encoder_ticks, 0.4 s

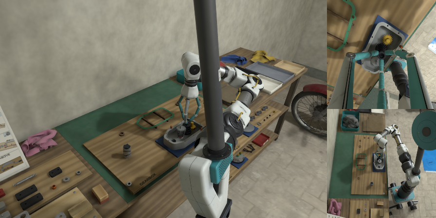R joints 137 91 -96 131 -71 112 56, 324 -344 124, 0 0 -100, -97 23 0, 22, tips 0 -16 199, 15 9 199, -15 9 199. Torso joints 181. Base. Camera -107 584 872, 43 -70 -56, -84 -54 3
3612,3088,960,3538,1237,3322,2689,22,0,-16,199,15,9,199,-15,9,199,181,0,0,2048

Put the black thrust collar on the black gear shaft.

3608,3092,958,3542,1233,3318,2688,7,0,-5,196,-2,-2,193,1,-1,193,181,0,0,2048
